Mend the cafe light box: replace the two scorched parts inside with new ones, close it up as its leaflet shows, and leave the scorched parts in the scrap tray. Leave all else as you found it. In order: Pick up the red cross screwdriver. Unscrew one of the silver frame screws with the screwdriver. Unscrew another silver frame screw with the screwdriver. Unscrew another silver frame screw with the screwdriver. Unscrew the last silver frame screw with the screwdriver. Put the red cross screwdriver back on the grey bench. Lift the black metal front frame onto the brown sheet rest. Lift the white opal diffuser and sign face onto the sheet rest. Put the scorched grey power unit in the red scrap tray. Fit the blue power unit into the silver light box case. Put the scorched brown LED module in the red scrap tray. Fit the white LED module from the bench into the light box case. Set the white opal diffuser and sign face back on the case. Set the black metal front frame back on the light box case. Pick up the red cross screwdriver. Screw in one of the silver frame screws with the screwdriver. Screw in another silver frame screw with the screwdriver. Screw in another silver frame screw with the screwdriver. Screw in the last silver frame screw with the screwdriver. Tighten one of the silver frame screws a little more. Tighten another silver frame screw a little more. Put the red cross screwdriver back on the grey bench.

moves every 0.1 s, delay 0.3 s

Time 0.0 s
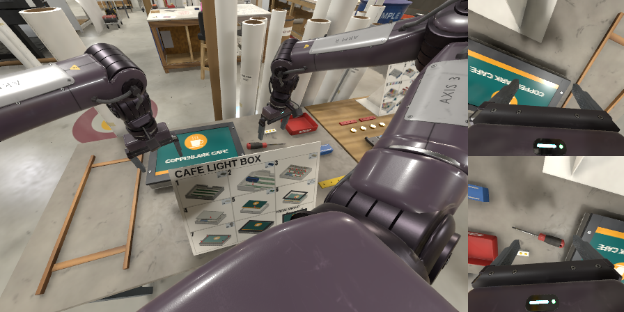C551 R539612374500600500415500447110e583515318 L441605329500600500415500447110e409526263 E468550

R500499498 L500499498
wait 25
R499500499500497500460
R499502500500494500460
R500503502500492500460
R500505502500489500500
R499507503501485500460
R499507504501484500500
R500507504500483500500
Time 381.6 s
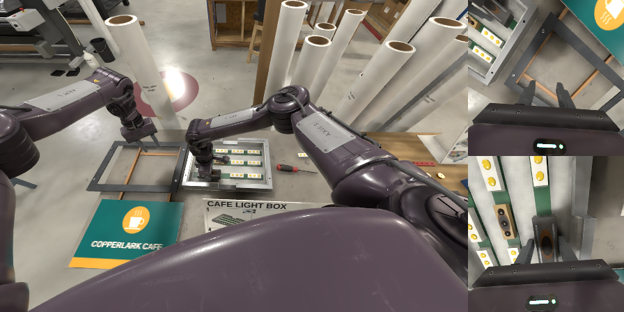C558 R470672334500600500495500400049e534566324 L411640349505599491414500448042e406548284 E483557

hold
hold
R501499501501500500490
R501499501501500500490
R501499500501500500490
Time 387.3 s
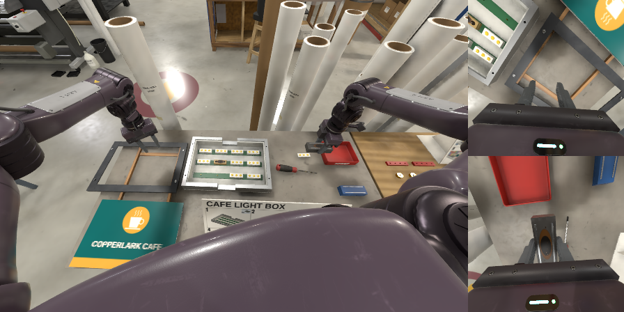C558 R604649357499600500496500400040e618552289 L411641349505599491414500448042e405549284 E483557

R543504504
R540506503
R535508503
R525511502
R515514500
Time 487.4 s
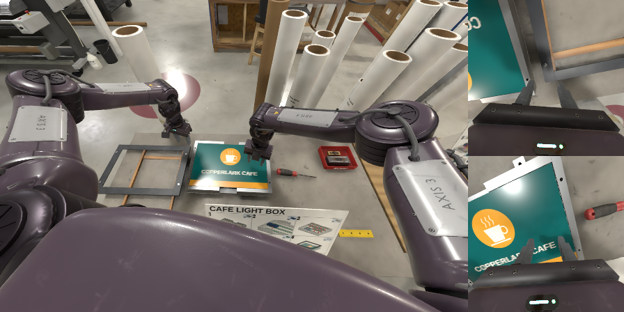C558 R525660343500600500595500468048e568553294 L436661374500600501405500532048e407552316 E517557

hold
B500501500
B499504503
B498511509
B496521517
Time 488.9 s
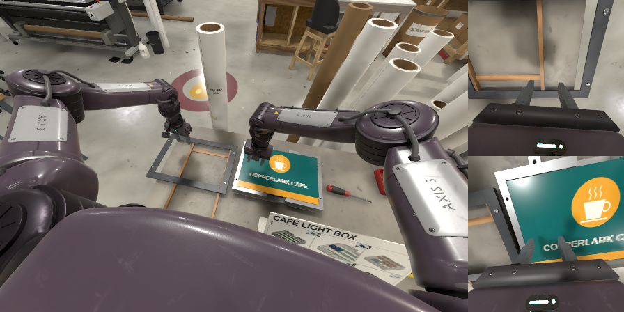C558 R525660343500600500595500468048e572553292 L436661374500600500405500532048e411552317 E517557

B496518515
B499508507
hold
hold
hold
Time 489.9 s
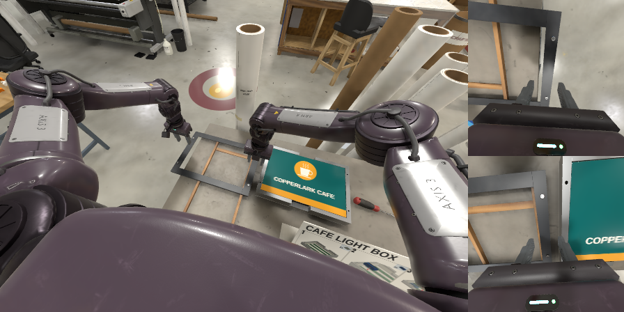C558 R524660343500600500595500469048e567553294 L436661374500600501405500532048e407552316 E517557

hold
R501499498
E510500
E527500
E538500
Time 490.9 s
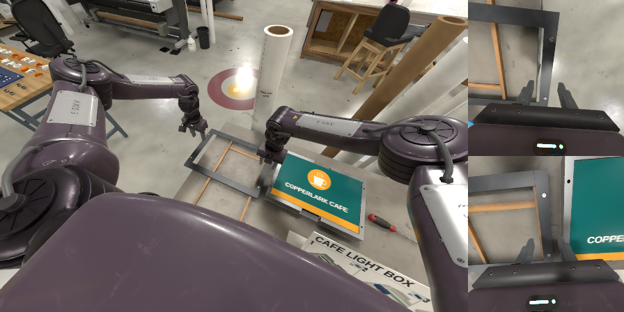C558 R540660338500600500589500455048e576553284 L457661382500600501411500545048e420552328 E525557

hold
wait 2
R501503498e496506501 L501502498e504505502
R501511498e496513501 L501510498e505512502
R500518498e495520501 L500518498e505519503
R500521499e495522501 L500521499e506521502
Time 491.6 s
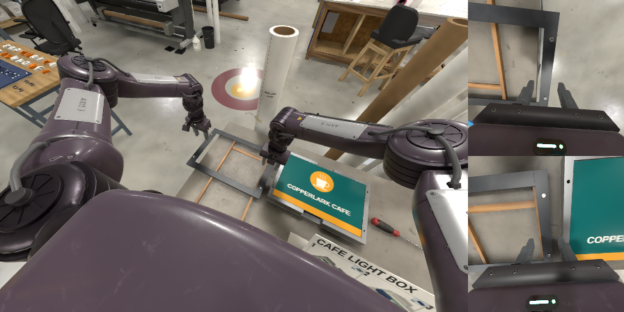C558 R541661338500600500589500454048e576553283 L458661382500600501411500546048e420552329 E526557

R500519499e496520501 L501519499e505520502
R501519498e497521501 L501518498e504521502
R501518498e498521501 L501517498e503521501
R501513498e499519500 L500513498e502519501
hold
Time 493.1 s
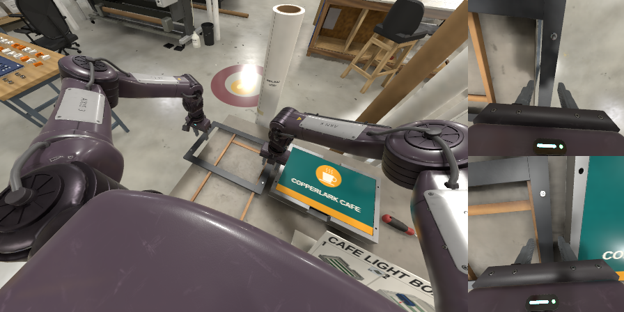C558 R541661338500600500589500454046e576554283 L458662382500600500411500546044e421552329 E526557

R500505498 L500504500
R501504498 L500503499
R501503499 L500502498
hold
hold
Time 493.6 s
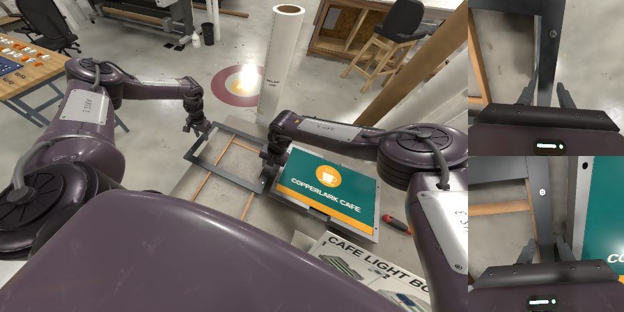C558 R541664338500600500589500454044e575556283 L457664383500600500411500546044e422554330 E526557

R500499498 L500499498
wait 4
R501499498
hold
hold
hold
R501500498500500500494 L501499497500500500494
R501500498500500500460 L501499496500500500460
R500500498500500500460 L500499496500500500460
R500499498500500500460 L500498498500500500460
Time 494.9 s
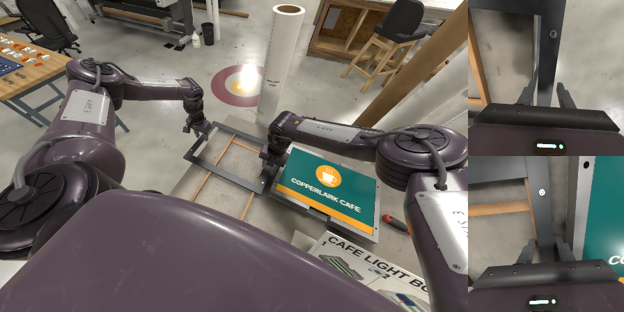C558 R541664338500600500589500454044e575556283 L457665383500600500411500546044e422554330 E526557

R501499498500500500468 L500498499500500500465
R501499498
hold
hold
hold
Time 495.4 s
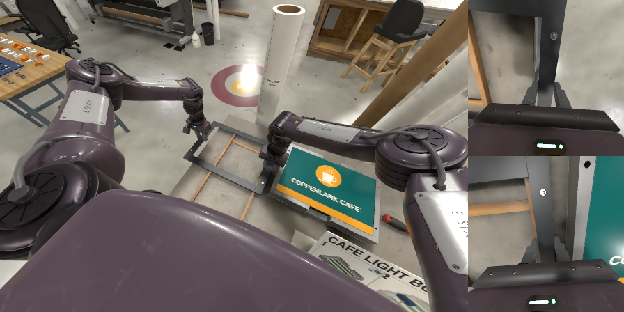C558 R541665338500600500589500454032e574556283 L457665382500600500411500546032e422554330 E526557

hold
hold
R501497498 L500496498
R501491498e497494501 L500491498e504494501
R501485498e496488501 L500485498e504488502
R501485498e496488501 L500484498e505488502
R500492497 L500491498
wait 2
R501498499
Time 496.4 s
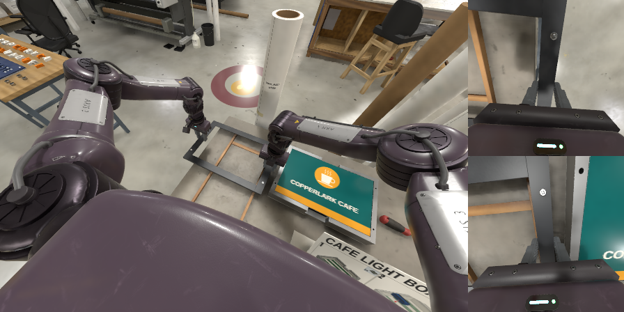C558 R541664338500600500589500454032e575556283 L457664382500600500411500546032e422554330 E526557

hold
hold
R501494497e496497501 L500493498e504496502
R501486498e496489501 L500485498e504489502
R501479498e497483501 L500478498e503484501
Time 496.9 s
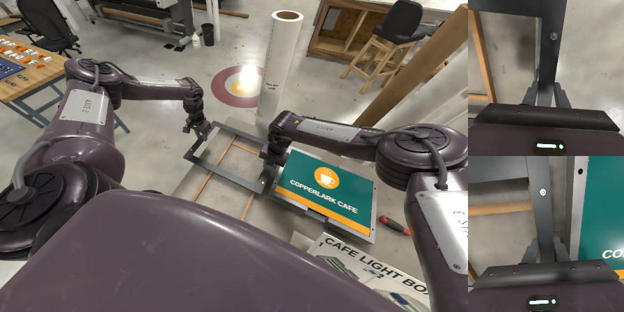C558 R541664338500600500589500454032e575556283 L457664382500600500411500546032e422554329 E526557

R501478497e498483501 L500477498e503484501
R501481497e497486501 L500481498e504486502
R501484498e496487500 L500484498e505487501
R501485498e495487501 L500484499e506486502
R501489498e494490501 L500489499e507488503
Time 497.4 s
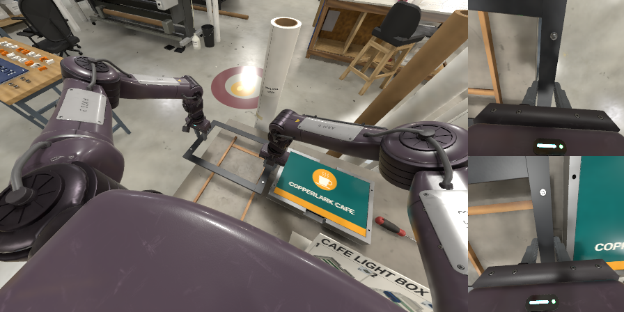C558 R541662338500600500589500454032e575554283 L457662382500600500411500546032e421552329 E526557

hold
hold
L500498498
hold
L500497498
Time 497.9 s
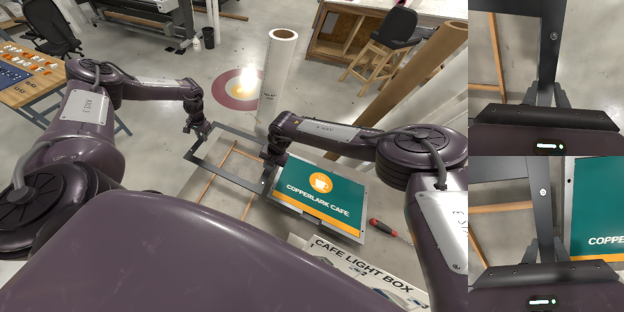C558 R541665338500600500589500454032e574556283 L457665382500600500411500546032e422554330 E526557

B500497499
B501489496
B502477492
B504465487
B505455483
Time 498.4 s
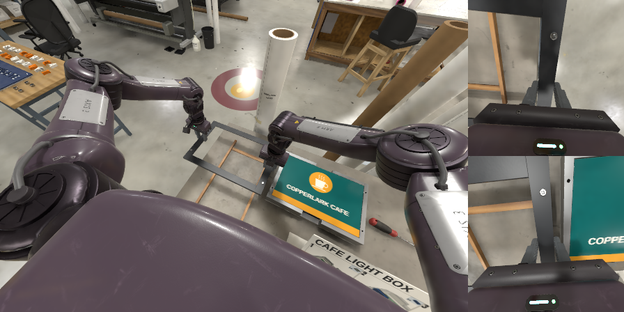C558 R541664338500600499589499454032e576556282 L458665381500600500411500546032e423554329 E526557

L505495497 B505447481
B505441479
B505438477
B505436476
B505436476
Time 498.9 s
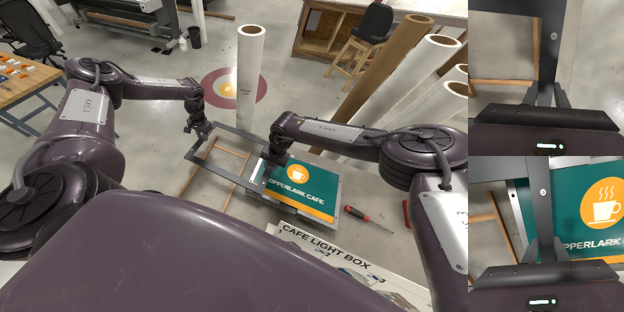C558 R541664338499600500589500454032e575556282 L458664381500600500411500546032e422553329 E526557

B505438477
B505443479
B505449481
B504457484
B503467488
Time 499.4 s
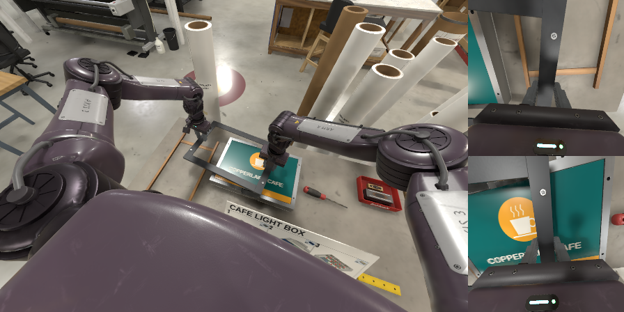C558 R540664338500600500589500454032e574556283 L457664382500600500411500546032e421553330 E526557

B502479492
B501490496
hold
hold
hold
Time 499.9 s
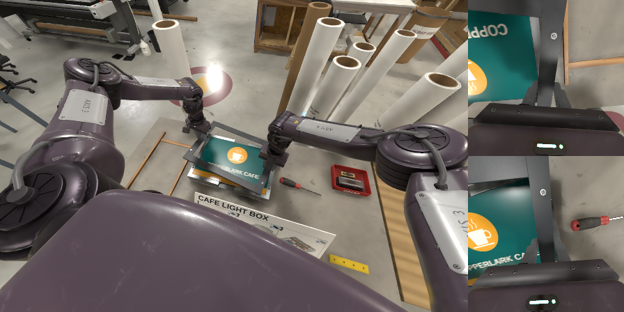C558 R540664338499600500589500454032e573556284 L456664382500600500411500546032e420554330 E526557

hold
hold
hold
hold
hold
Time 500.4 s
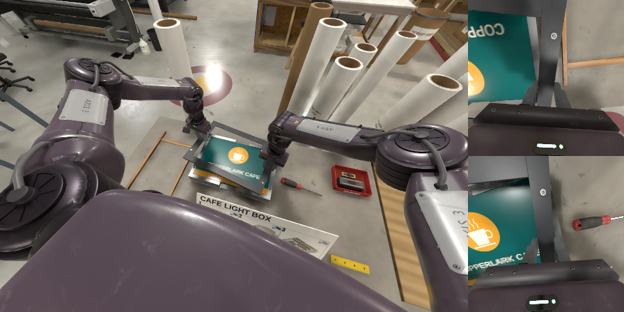C558 R541664338500600500589500454032e575556283 L458664382500600500411500546032e422553329 E526557

R499498498
R500498498 L500498498
E496500
E489500
E486500
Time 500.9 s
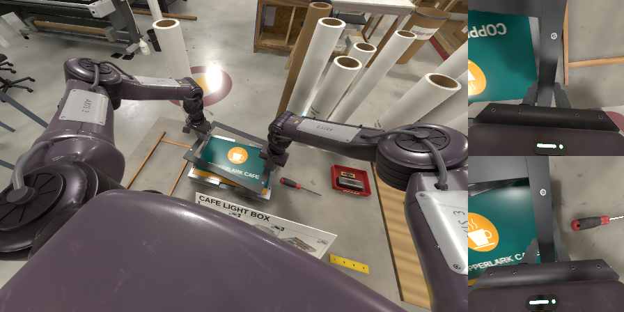C558 R541664338500600500589500454032e575556283 L457664382500600500411500546032e422554329 E526557

hold
hold
hold
hold
hold
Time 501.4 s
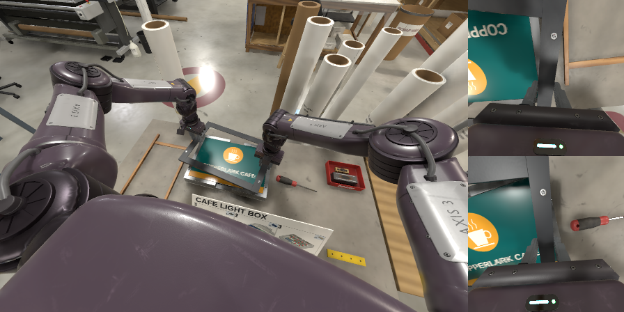C558 R535664340500600500591500458032e572556287 L450664379500600500409500541032e417553325 E523557

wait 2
L500498497
R501499498500499500500 L500498496500499500500
R502499497 L500498494500498500500
R503499497500498500500 L500498491500498500500
R505499497500497500500 L500498489500497500500
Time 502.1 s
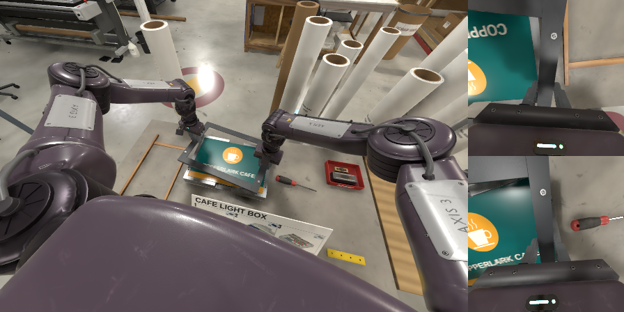C558 R535664340500600500591500459032e572556287 L450664379500600500409500541032e416553325 E523557

R505499497500497500500 L499498487500496500500
R505499497500496500500 L499499485500496500500
R506499497500496500500 L500499484500495500500
R506499498500496500500 L500500484500495500500
R505499498501496500500 L500500484500495499500
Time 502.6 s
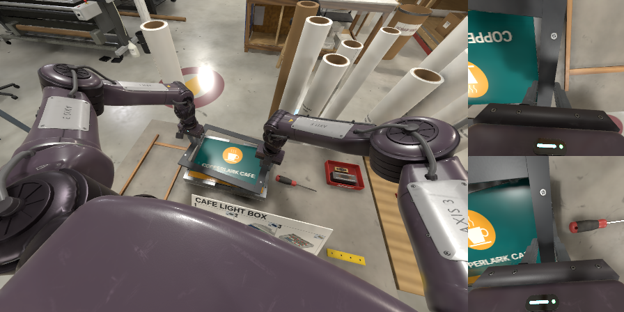C558 R537665340500600499593500464032e573555287 L449665374500600500407500535032e412553323 E523557

R504500499501496500500 L499499485500496500500
R504500499500496500500 L499499486500496500500
R504500498500496500500 L500500486500496500500
R504502498501497500500 L500501488500497500500
R503504497 L501503491500498500500
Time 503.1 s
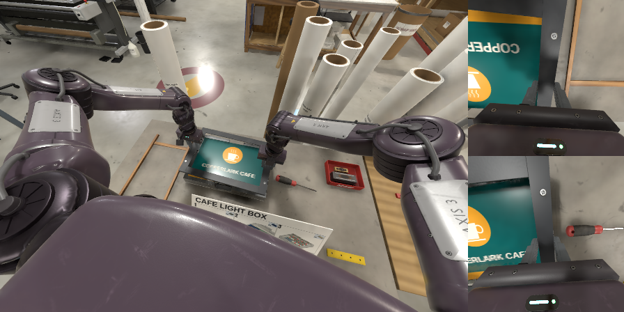C558 R539665340500600499596500473032e574555287 L449665366500600500404500527032e408554320 E523557

R502506496 L501506494
R502506497500500500500 L501506497
R501505498 L500505498
R501502498 L500502498
R500501498 L500500498
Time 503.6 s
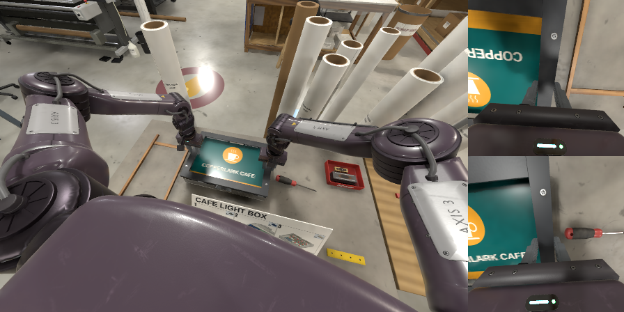C558 R540669339500600500597500476032e574556286 L449669363500600500403500524032e407555319 E523557

hold
hold
hold
R501498498
hold
L501498498
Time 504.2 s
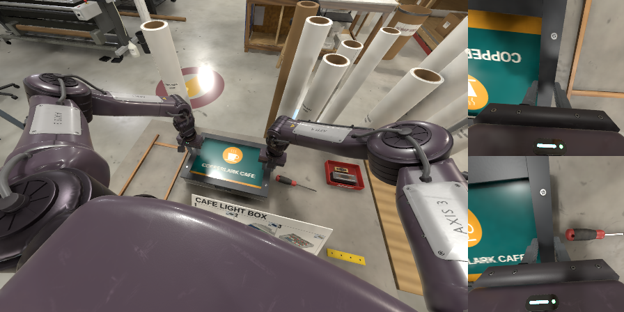C558 R540670339500600500597500476032e573557286 L449670363500600500403500524032e407556319 E523557

hold
L501498498
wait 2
R501500498501500500500 L502500498
R501501498 L502501498501500499500
R500502498502500500500 L502501498
R500502498 L502501498501500499500
R500502498 L502501498501500499500
R500502498501500500500 L502501498
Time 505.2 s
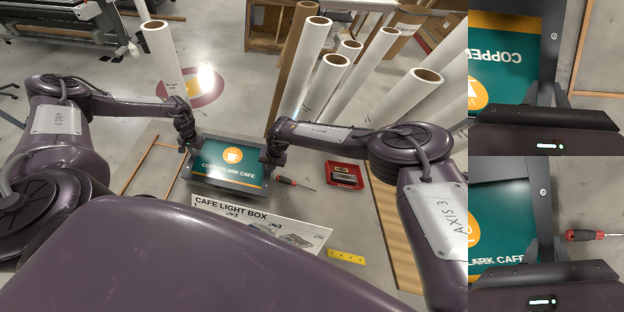C558 R541671339500600501597500476032e574558286 L450671363500600501403500524032e407556319 E523557

R500501498 L501501498
R500500498 L501500498
L501499498
R500499498
hold
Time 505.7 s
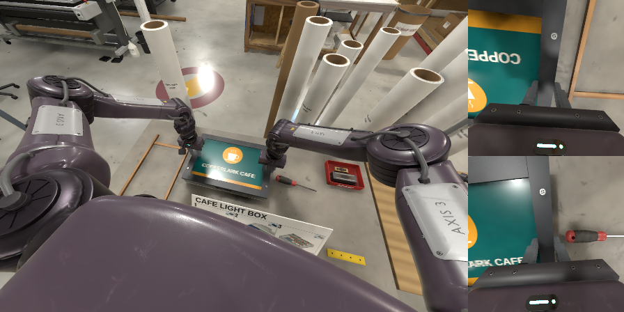C558 R541672339501600502597500476032e574559286 L450673362500600502403500524032e407557319 E523557

hold
R500499499 L502499499
hold
R500500499 L501500498
R500500499 Le505499504
R500500499 L501499498
hold
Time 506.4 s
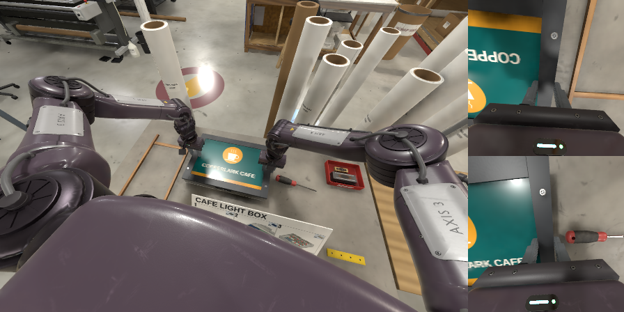C558 R541673339501600502597500476032e573559286 L450673363500600502403500524032e407557319 E523557

L501500499
hold
hold
R500501499501500500515 L501500498501500500514
R500501499501500500510 L501500498501500500510
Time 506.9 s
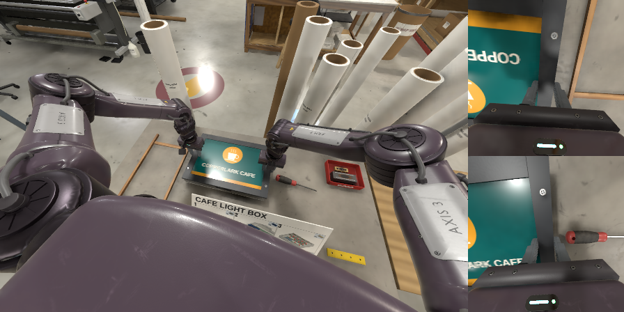C558 R541673340501600502597500476032e573559287 L450673363500600502403500524032e408556321 E523557

hold
hold
hold
L500501499
hold
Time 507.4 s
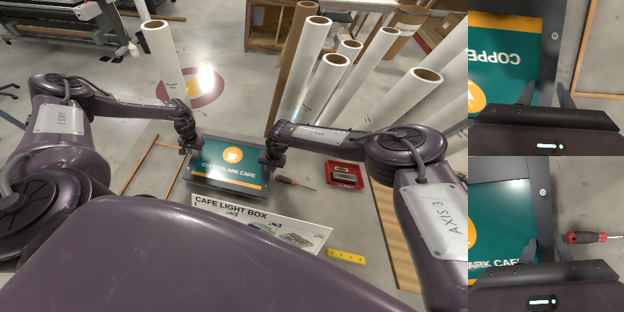C558 R541673340501600502597500476046e573559287 L450673363501600503403500524045e408556320 E523557

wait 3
R502497498500500500504 L499496499500500501504
R502493498 L499491499
R501485498 L501485499
R500481497500500500508 L501481499501500500513
R501483497 L500484498
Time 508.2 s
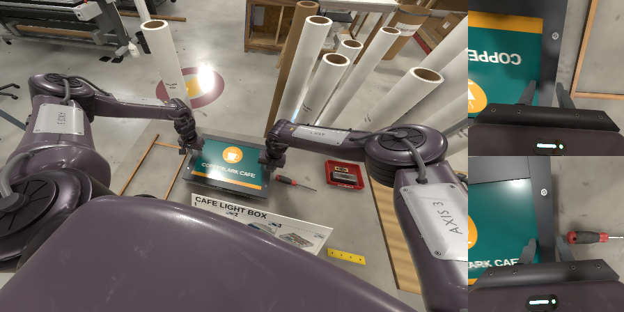C558 R541671340500600503597500476042e574558286 L450671363500600502403500524042e407556320 E523557

R502488498 L500490498
R506489497 L500490498
R510487495500501500500 L501486499
R512491494500505500500 L501481499
R512496494500510500500 L501478498
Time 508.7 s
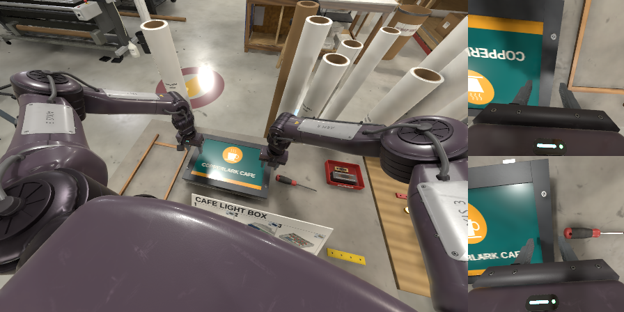C558 R541664340500600503597500476050e578553286 L450665363500600503403500525055e405553318 E523557

R510498495500514500500 L501474498
R507499495499516500500 L502471498e499489499
R508499495499517500500 L503471498
R509499495500517500500 L505473496
R510500495500517500500 L508474495
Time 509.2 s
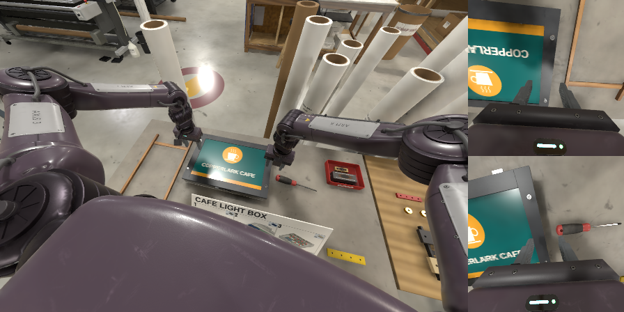C558 R546661338501600502592500460050e583552284 L450654363500600503403500525055e401549316 E523557

R510499495500517501500 L512473495
R509499494500517501500 L515476493499500499500
R510498493500517500500 L518479492499500498500
R510499494500517500500 L520482493498500495500
R511499494500517500500 L522484492497501491500
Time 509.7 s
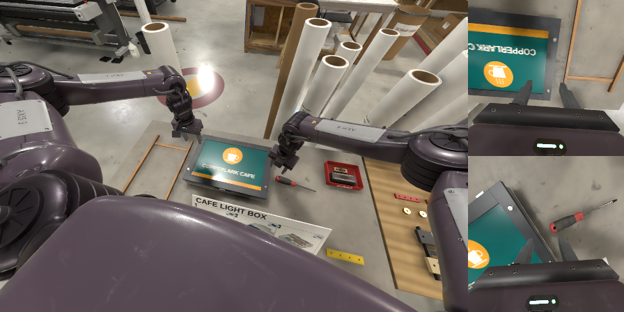C558 R551663336500600501574501432050e588556281 L455641361501600503403500525055e400547315 E523557

R511500494500516500500 L524485491497501490500
R511499495500516500500 L525485490496501490500
R511500495500517500500 L526486490496501490500
R511500495500517501500 L527486490497501490500e502497501
R511500494500517501500e505502497 L528487490497501490500
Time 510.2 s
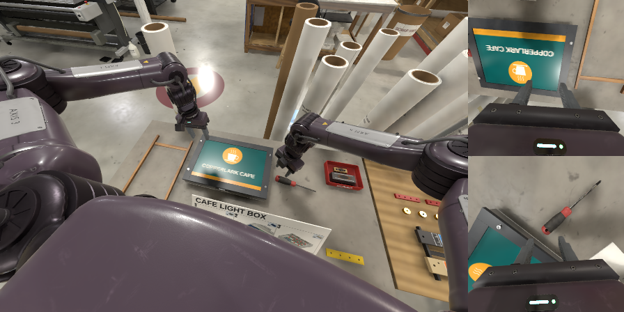C558 R556663333501600501548500413050e593558278 L466632358514599498404514525055e400546314 E523557

R511499494500517500500 L528486490497502490500e503499503
R510499495500517500500 L527486490497501491500
R508502494499517500500 L526488489497501491500
R508500496500517500500 L528486490498501491500
R509502494500517500500 L527489489497501491500
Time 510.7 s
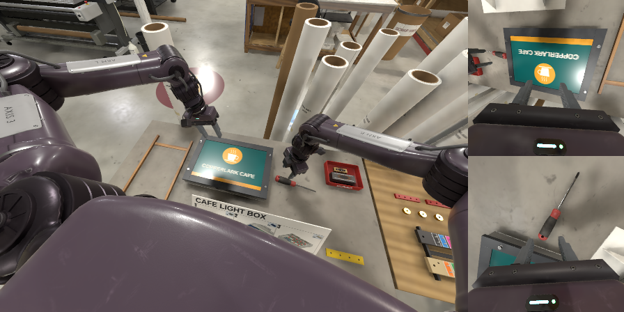C558 R562662331500600501517500402050e597559275 L481624353532594491409533526055e400545315 E523557

R509501495500516501500 L528489489497501491500
R509502496500516501500 L529488489497501491500
R507502496500517500500 L529489489497501491500
R507503496499516500500 L528489490498501492500e507500506
R512511494500510500500e502505498 L525489491498501492500
